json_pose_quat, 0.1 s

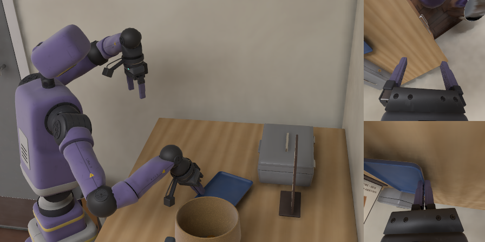R 341 -373 34, 48 -1 -88, -42 87 -25, 2. L 324 -51 247, 0 0 -100, 0 100 0, 68. Camera -287 -1362 950, 44 75 -50, 84 -54 -6
{"right": {"position": [0.341, -0.373, 0.034], "rotation": [0.238, -0.244, 0.938, -0.070], "gripper": 0.002}, "left": {"position": [0.324, -0.051, 0.247], "rotation": [0.000, 0.000, -1.000, -0.001], "gripper": 0.068}}

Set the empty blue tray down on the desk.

{"right": {"position": [0.340, -0.374, 0.019], "gripper": 0.000}}
